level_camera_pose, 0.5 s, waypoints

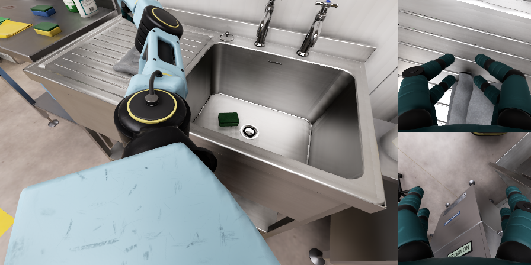R 427 269 -177, 0 100 0, -34 0 94, 112, tips 19 -66 131, 19 66 131, -19 66 131, -19 -66 131. L -232 298 792, 11 83 54, 98 -1 -19, 28, tips 18 22 131, 19 -22 131, -19 -22 131, -19 22 131. Camera 1302, 0 80 59, 100 0 0
R607567206500600500466500594112t500500500i500500500m500500500r500500500 L442575448511583554598499481028t500500500i500500500m500500500r500500500

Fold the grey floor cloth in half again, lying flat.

L440591448511583555598500481028
